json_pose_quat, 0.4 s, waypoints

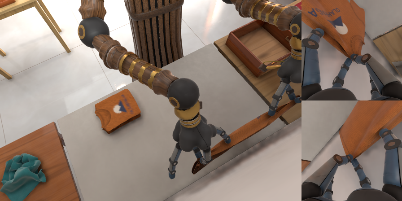R 886 -209 1155, 49 8 -87, 86 14 50, 0, tips 0 -8 179, 115 0 177, -1 11 179, -116 0 177. L 819 220 1156, 49 8 -87, -86 -14 -50, 0, tips 0 8 179, 115 0 177, 0 -11 180, -115 0 177. Base. Camera 944 -361 1855, -42 9 -90, 35 93 -7
{"right": {"position": [0.886, -0.209, 1.155], "rotation": [0.168, 0.628, 0.735, 0.195], "gripper": 0.000, "thumb": [0.000, -0.008, 0.179], "index": [0.115, 0.000, 0.177], "middle": [-0.001, 0.011, 0.179], "ring": [-0.116, 0.000, 0.177]}, "left": {"position": [0.819, 0.220, 1.156], "rotation": [0.196, -0.736, 0.627, -0.166], "gripper": 0.000, "thumb": [0.000, 0.008, 0.179], "index": [0.115, 0.000, 0.177], "middle": [0.000, -0.011, 0.180], "ring": [-0.115, 0.000, 0.177]}, "base": [0.000, 0.000, 0.000]}

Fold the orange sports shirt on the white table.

{"right": {"position": [0.885, -0.209, 1.154], "thumb": [0.000, 0.016, 0.163], "index": [0.116, 0.000, 0.177], "middle": [0.000, -0.023, 0.154]}, "left": {"position": [0.818, 0.219, 1.154], "thumb": [0.000, -0.016, 0.162], "middle": [0.000, 0.024, 0.153]}}
